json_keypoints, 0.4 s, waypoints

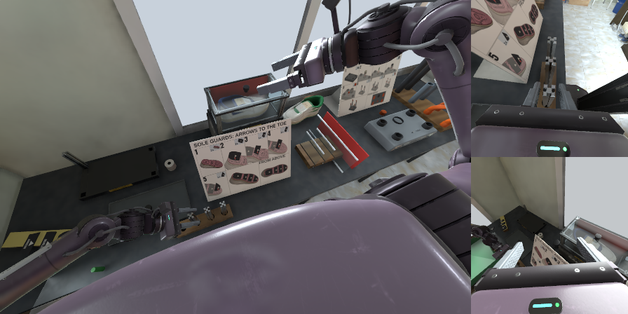R 449 -243 1377, 56 63 -54, 72 -69 -7, 110. L 299 69 984, -1 -74 -67, -100 1 0, 37. Base. Camera 119 -25 1625, 49 -19 -85, -35 -94 0
{"right": {"points": [382.1, -318.3, 1442.2, 402.4, -197.6, 1381.9, 495.7, -287.6, 1373.1]}, "left": {"points": [300.5, 158.2, 1064.4, 271.2, 69.3, 984.2, 327.7, 68.7, 984.1]}, "base": [0.0, 0.0, 0.000]}

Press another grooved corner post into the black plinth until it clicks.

{"right": {"points": [381.8, -318.0, 1442.2, 402.1, -197.3, 1381.8, 495.5, -287.4, 1373.2]}, "left": {"points": [298.8, 156.4, 1058.5, 271.0, 67.2, 978.1, 327.6, 67.4, 978.2]}, "base": [0.5, -0.4, 0.000]}
